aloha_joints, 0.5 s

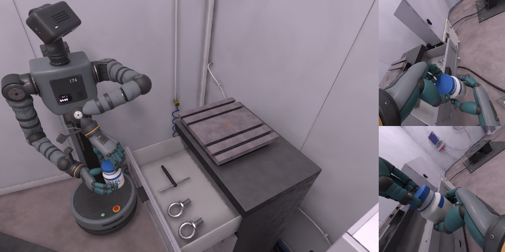R joints -4 5 -21 103 50 -22 41, 454 50 207, 26 95 -14, 96 -27 -6, 63, tips 10 9 124, 21 85 125, 3 87 125, -12 88 122, -28 79 109. L joints 100 18 -101 108 64 -100 120, 448 46 290, 1 3 -100, -86 -52 -2, 52, tips 14 -15 124, 21 -83 125, 4 -81 125, -12 -75 122, -28 -83 110. Torso joints 730. Camera 1119 -20 1017, -64 41 -65, 50 86 4
[1.748, 0.311, -1.768, 1.889, 1.118, -1.748, 2.091, 0.54, 0.014, -0.015, 0.124, 0.021, -0.083, 0.125, 0.004, -0.081, 0.125, -0.012, -0.075, 0.122, -0.028, -0.083, 0.110, -0.075, 0.087, -0.362, 1.789, 0.874, -0.376, 0.707, 0.65, 0.010, 0.009, 0.124, 0.021, 0.085, 0.125, 0.003, 0.087, 0.125, -0.012, 0.088, 0.122, -0.028, 0.079, 0.109, 0.730]

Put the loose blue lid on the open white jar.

[1.749, 0.440, -1.792, 2.011, 1.007, -1.555, 1.821, 0.39, 0.018, -0.054, 0.112, 0.020, -0.058, 0.120, 0.005, -0.067, 0.122, -0.012, -0.075, 0.122, -0.028, -0.083, 0.110, -0.076, 0.087, -0.359, 1.795, 0.871, -0.381, 0.711, 0.50, 0.019, 0.055, 0.112, 0.021, 0.059, 0.121, 0.004, 0.070, 0.122, -0.012, 0.082, 0.122, -0.028, 0.079, 0.109, 0.730]
